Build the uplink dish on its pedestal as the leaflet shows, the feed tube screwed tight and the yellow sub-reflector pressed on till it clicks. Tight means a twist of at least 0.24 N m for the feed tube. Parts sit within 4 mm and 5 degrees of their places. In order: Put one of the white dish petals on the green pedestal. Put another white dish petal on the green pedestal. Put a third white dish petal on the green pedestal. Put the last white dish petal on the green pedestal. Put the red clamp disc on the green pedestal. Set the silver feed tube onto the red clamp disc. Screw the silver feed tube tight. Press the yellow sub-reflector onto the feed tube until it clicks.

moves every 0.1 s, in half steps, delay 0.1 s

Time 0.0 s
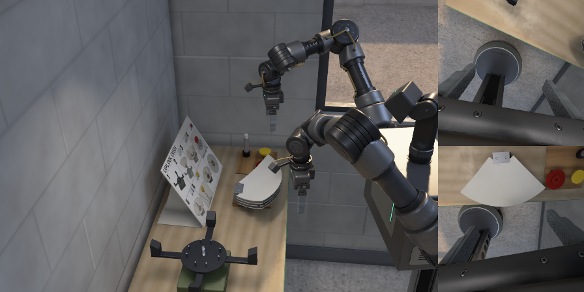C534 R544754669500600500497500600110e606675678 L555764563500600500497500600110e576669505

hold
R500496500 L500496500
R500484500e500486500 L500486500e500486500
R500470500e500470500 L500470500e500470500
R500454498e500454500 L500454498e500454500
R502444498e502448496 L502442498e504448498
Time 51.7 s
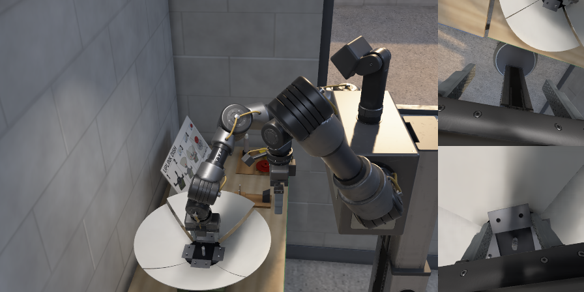C534 R481810571505596529599499485064e507709591 L535732524500600500507500600110e537630468

hold
R500500504502500502500
R498502504
R496502506
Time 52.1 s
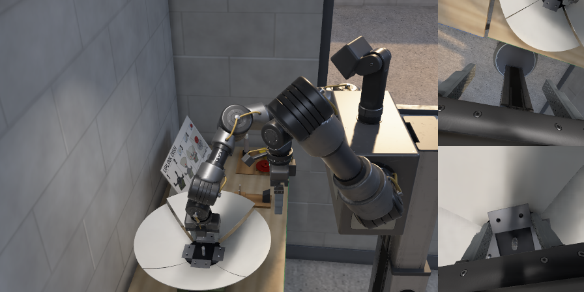C534 R481810571505595530599499486064e507709591 L535732524500600500507500600110e537630468

R496504504
R498508504
R500512502
R500514502
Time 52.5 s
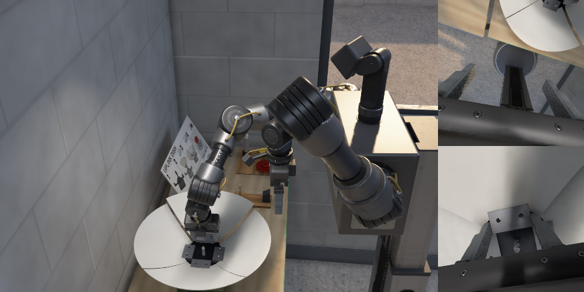C534 R480811572505595530599500486064e507710591 L535732524500600500507500600110e537630467

R500512500
R502508500
hold
hold
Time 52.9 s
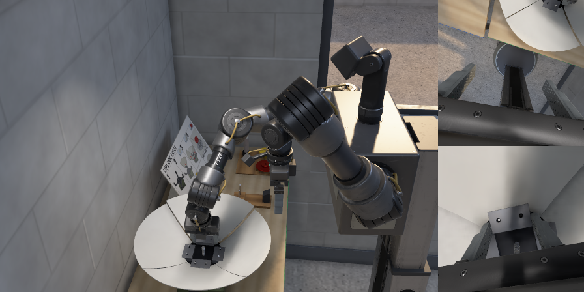C534 R480814572504595530599500486064e508712591 L535732524500600500507500600110e537630468

R500498502
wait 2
R500506502
R500512502
R500516502
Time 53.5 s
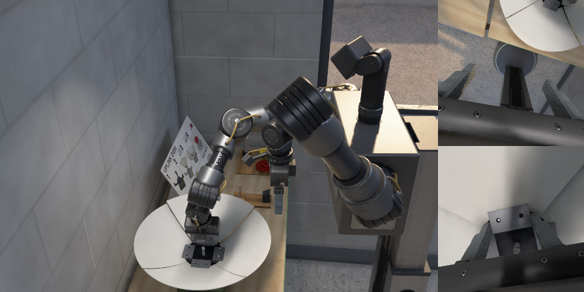C534 R480814572504595530599500486064e508712591 L535732524500600500507500600110e537630468

R500514502
hold
R500506502500500502514
R500506502500500500506
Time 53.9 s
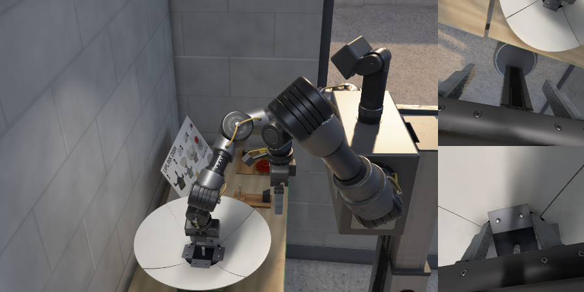C534 R480817572504595530599500486064e508714590 L535732524500600500507500600110e537630468

hold
hold
R500500502
R500482502
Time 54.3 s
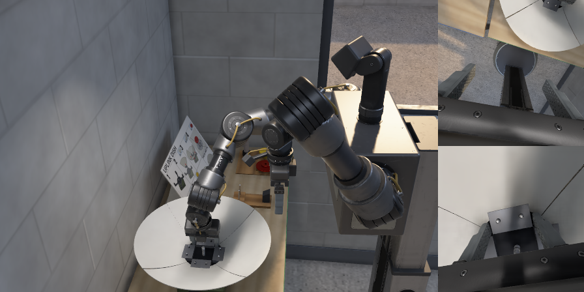C534 R480817572504595530599500486069e508714590 L535732524500600500507500600110e537630468

R502456504
R507418520498502502500
R519394543
R533396578496504500500
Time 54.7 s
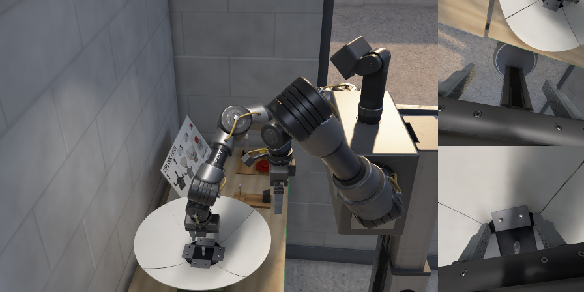C534 R481810573504595530599500485070e507708593 L535732524500600500507500600110e537630468

R546420605494506498500
R554450627492508500500
R558472635492508500500
R560488639492508500500
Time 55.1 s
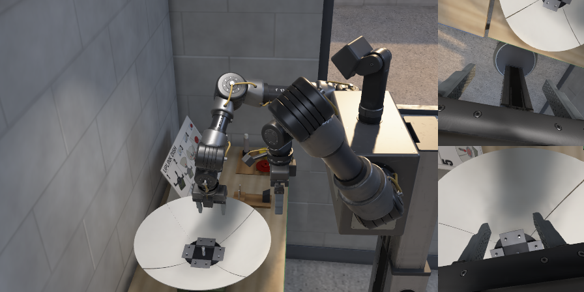C534 R488794591504596526598501482070e505692619 L535732524500600500507500600110e537630467

R560498641492510500500
R562506639492510500500
R562512637492510500500
R558520637490510501500
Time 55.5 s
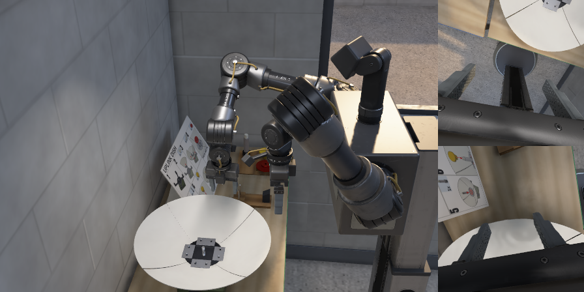C534 R499792617504598521597501477070e512689650 L535732524500600500507500600110e537630467

R556528637490512501486
R554534633490512503500e603540642
R556538633492512502500e616546635
R556540633492510502500e630558625
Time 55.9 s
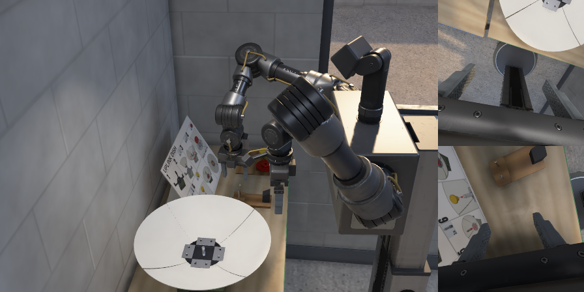C534 R510797643504599514595500470064e528694678 L535732524500600500507500600110e537630467

R556540631492510502500e639556610
R554542629492510504500e644556596
R554546629492510504500
R556548631492508504500
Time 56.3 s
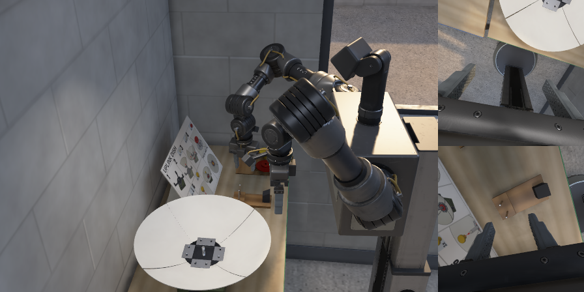C534 R520805668503600508593500463056e554705700 L535732524500600500507500600110e538631467

R556554633492508502500e621532541
R554554629494508502500e604530528
R554556627496508502500e583522519
R551558623496506504500
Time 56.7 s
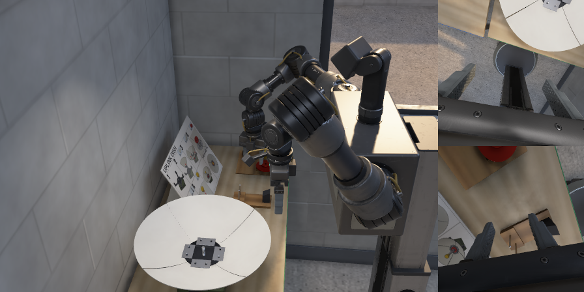C534 R530815692501600502591500458056e576711709 L535732524500600500507500600110e538631467

R549562617
R542558600
R533552582
R521542555
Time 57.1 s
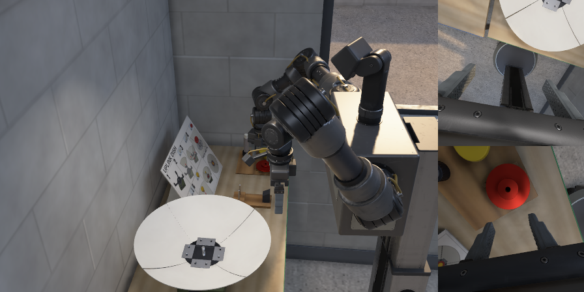C534 R540826715500600500590500456056e585714710 L535732524500600500507500600110e538631467

R514532531
R505518514
hold
hold
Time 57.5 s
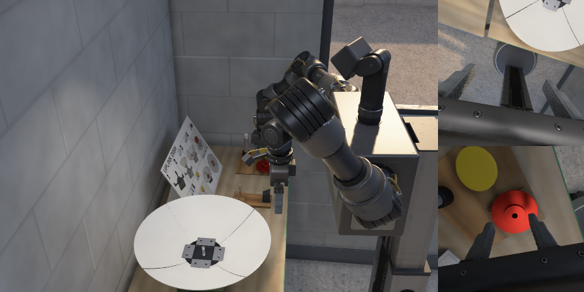C534 R543833723500600500590500456056e583717709 L535732524500600500507500600110e538631467

hold
hold
R508508494
R513518491
R513530491
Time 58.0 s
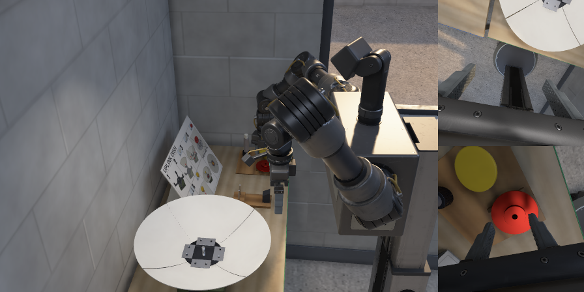C534 R544834722500600500590501456056e583717709 L535732524500600500507500600110e538631467

R506534496
R500528498
R500518500
R500508498
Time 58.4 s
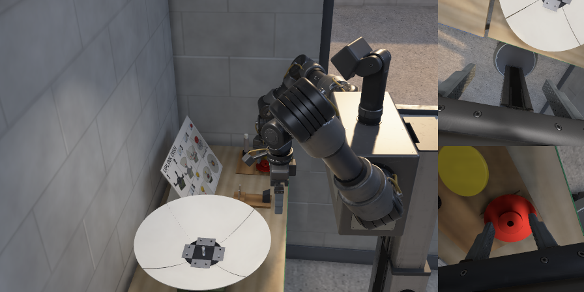C534 R545840721500600500590500456056e581720709 L535732524500600500507500600110e538631467

hold
hold
R500500500500500500460
R500500500500500500460
R498500500500500500460
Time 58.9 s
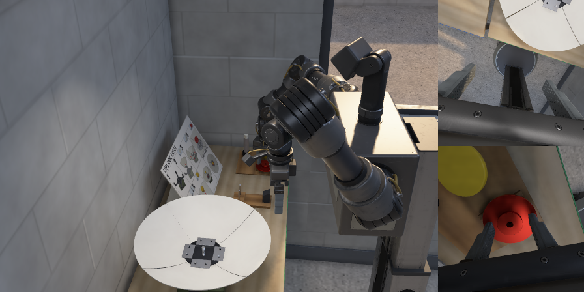C534 R545840721500600500590501456056e580720709 L535732524500600500507500600110e538631467

hold
R500498500500500500460
hold
hold
R500490500
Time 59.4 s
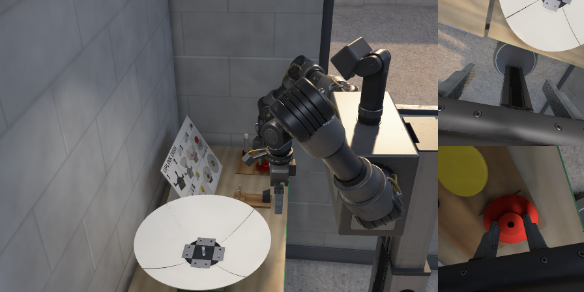C534 R545840721500600500590500456038e580720709 L535732524500600500507500600110e538631467

R500478500
R500462500
R500454498
R500456500
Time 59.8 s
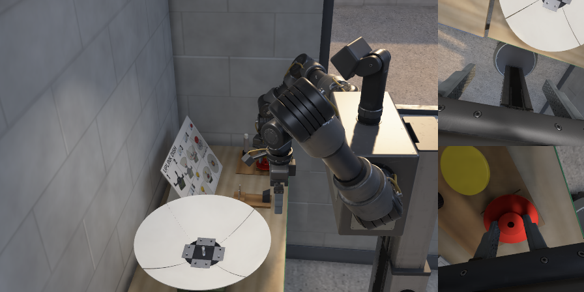C534 R545837721500600500590500456038e582719709 L535732525500600500507500600110e538631467

R500468498
R500482500
hold
R500498500
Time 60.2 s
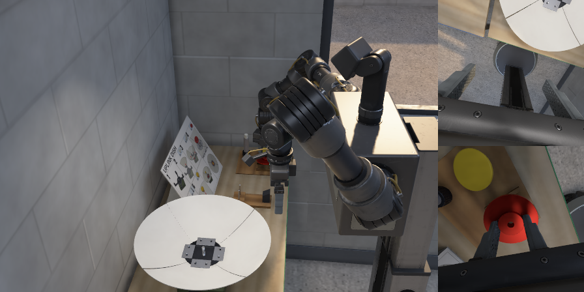C534 R545831721500600500590501456038e586716710 L535732524500600500507500600110e538631467

hold
hold
R493488482
R484476459
R470458426
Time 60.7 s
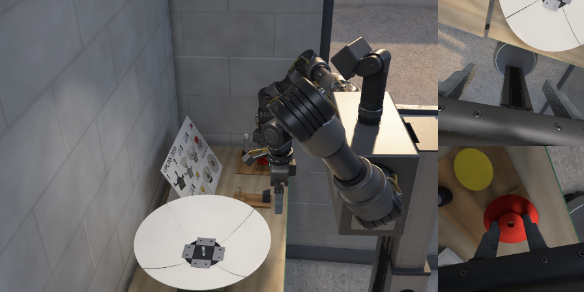C534 R545830721500600500590500456038e586716710 L535732525500600500507500600110e538631467

R460444400
R451436383
R447436377
R444438371498500498500
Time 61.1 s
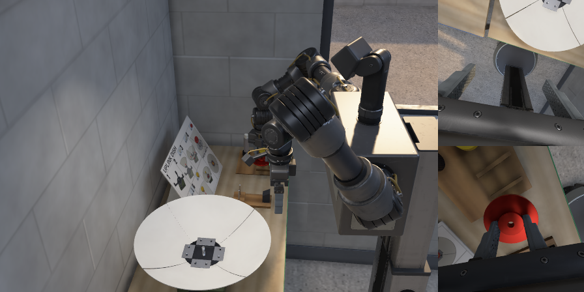C534 R538821704499600501590501456038e586713710 L535732524500600500507500600110e538631467

R444440369
R444442367
R446444365
R446444363e385480459
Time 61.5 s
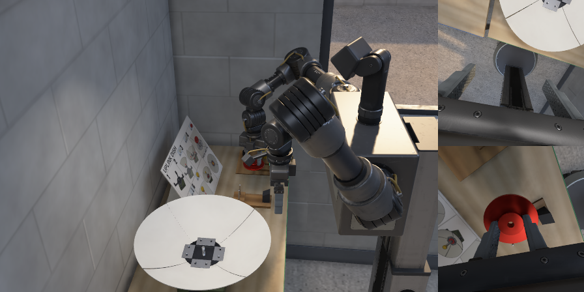C534 R527809680500600500590500455038e573712708 L535732525500600500507500600110e538631467

R448448369e381476449
R446448369e376460435 Le500498500
R444450371e379456425
R444454369e378444409
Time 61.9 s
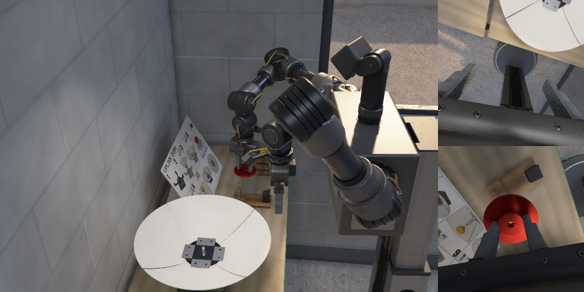C534 R517799655500600500590500456038e551707698 L535732524500600500507500600110e538630467

R444460369e386448399
R444466363e391458386
R444470361e403472384
R442476359e410484375
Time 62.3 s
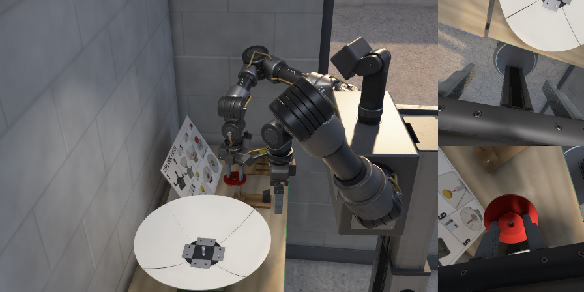C534 R506792630500600500590500455038e529698680 L535732524500600500507500600110e538630467

R442484361e422472368
R442492361e432476362
R444496361e444484363
R444504361
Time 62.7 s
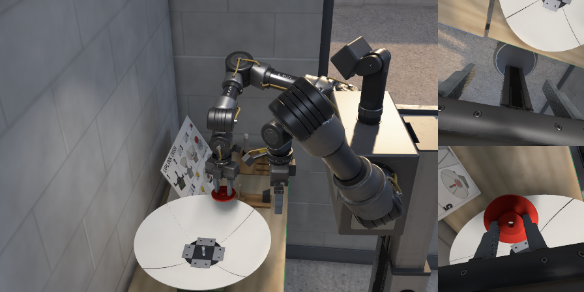C534 R495789603501600500590500456038e513693655 L535732524500600500507500600110e538630467

R446516361
R446534369
R451550379
R458564402
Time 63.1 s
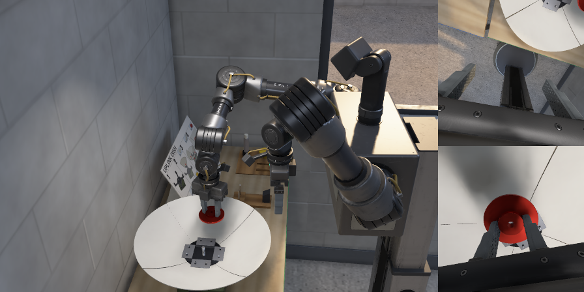C534 R485791577501600500590499455038e505696629 L535732524500600500507500600110e538630467

R470566430
R482554459
R491540477
R496522492
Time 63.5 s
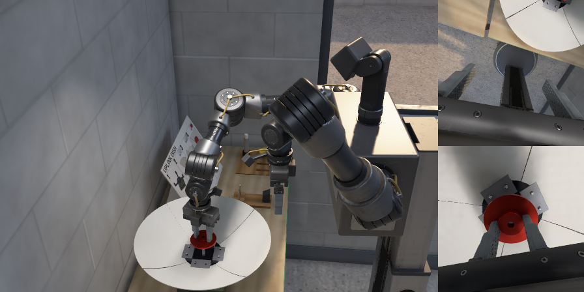C534 R479803562501600500590499456038e504706610 L535732524500600500507500600110e538630467

R500510500
hold
hold
hold
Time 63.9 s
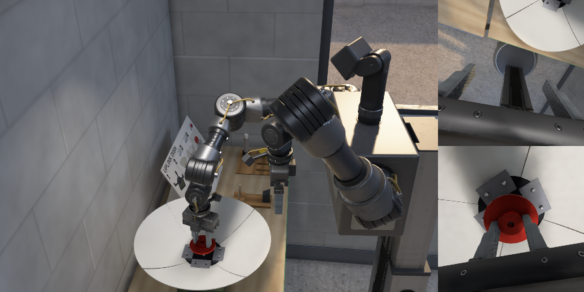C534 R478806561500600500590500456038e504709609 L535732524500600500507500600110e538630467

R502502500
R504508500
R504512498
R500514498
R500514500
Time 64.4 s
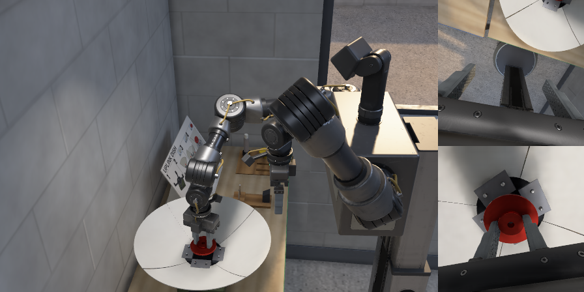C534 R479807561500600500590500456038e504710608 L535732524500600500507500600110e538630467

R500514500
hold
hold
hold
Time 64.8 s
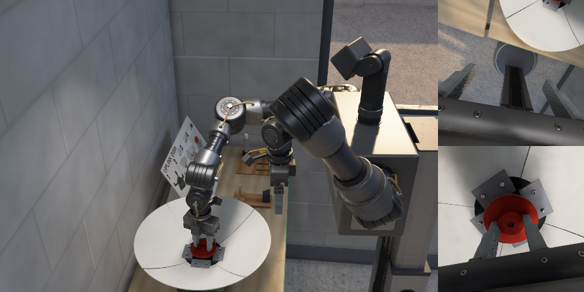C534 R478810560500600500590500456038e504711608 L535732524500600500507500600110e538630467

R502508500
R502516500
R500522500
R500520500
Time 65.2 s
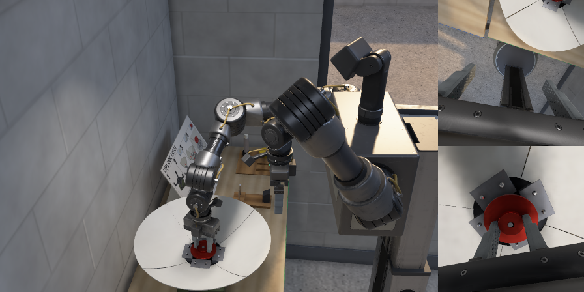C534 R479811560500600500590500456038e504712608 L535732524500600500507500600110e538630467

hold
R502506500500500500515
R502504500500500500512
hold
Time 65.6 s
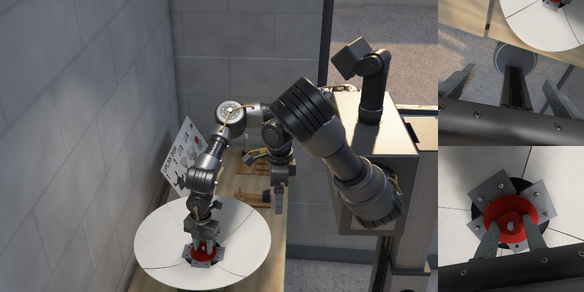C534 R478814560500600500590500456038e505714607 L535732524500600500507500600110e538630467

hold
R500496500
R500480500
R500458502
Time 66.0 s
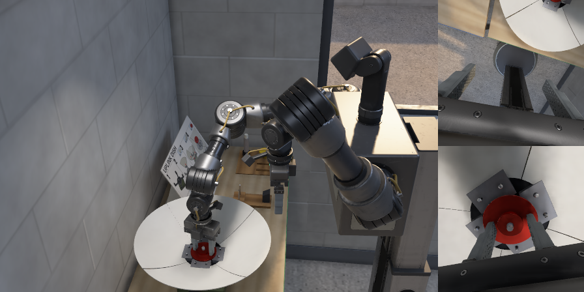C534 R479814560500600500590500456050e505714607 L535732524500600500507500600110e538630467

R505436520
R511426543
R519430583
R525440617500502500500
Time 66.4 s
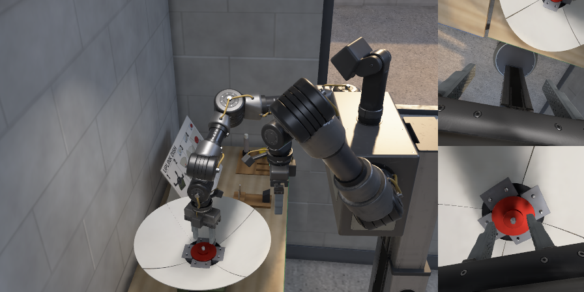C534 R480802565500600500590500456050e504707613 L535732524500600500507500600110e538630467

R528454637e516452637
R530466640500504498500e526458633
R532476640502504498500
R534484640502506498500
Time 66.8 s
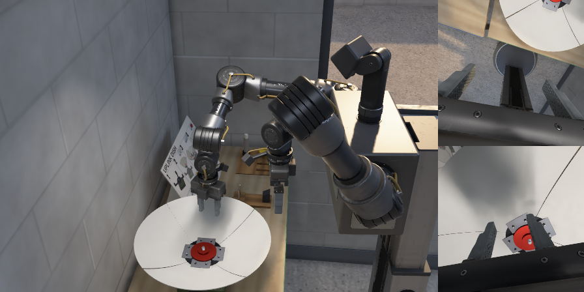C534 R485794590500600500589500454050e507698637 L535732525500600500507500600110e538630468

R535488642
R539494644500506500500
R539498646500506500500
R539502648500506500500
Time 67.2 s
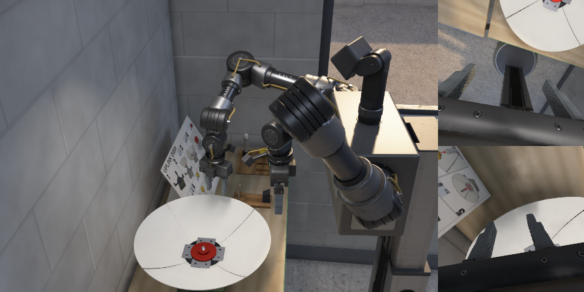C534 R492792617499600500587501451050e516695661 L535732524500600500507500600110e538630467

R539504646500506498500e585498607
R537504642
R534504640500506500500
R535510642502506500500
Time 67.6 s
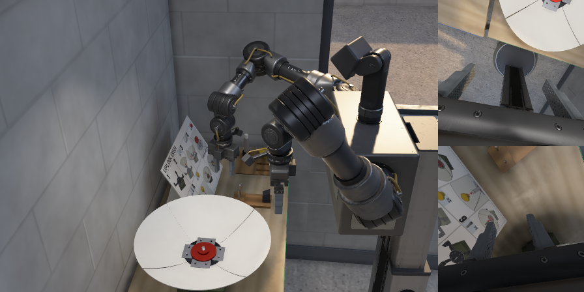C534 R499792644500600500586500448050e532695683 L535732524500600500507500600110e538630467

R535512644502506500500
R534516640500506500500
R532518638500506500500
R532520640
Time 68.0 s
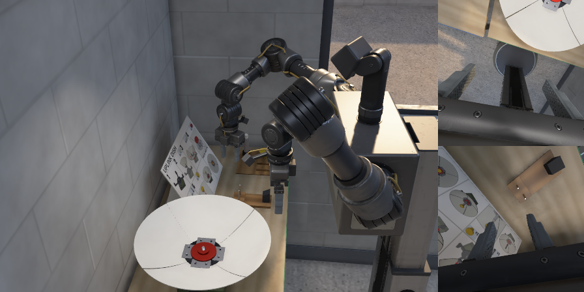C534 R505795671500600500583500445050e550698697 L535732524500600500507500600110e538630467

R535520644502504500500
R535520644502506500500
R535520644
R534524640500504500500e541526518
